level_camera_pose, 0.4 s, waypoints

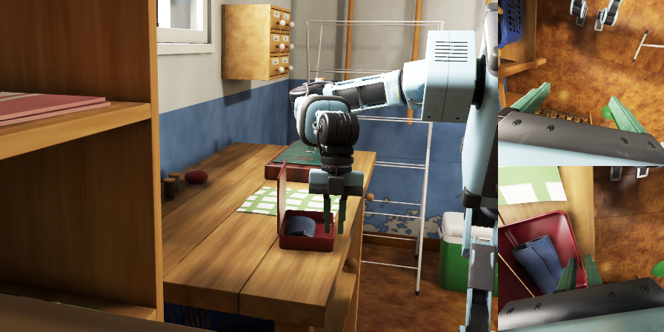R 186 378 1059, -1 99 -11, 99 -1 -16, 17. L 589 145 850, 0 100 0, 96 0 -29, 110. Camera 405, 0 23 97, 100 -1 0
R546595515499599489599499484017 L647536463500600500596500471110

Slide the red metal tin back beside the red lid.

R546595515499599489599499484004
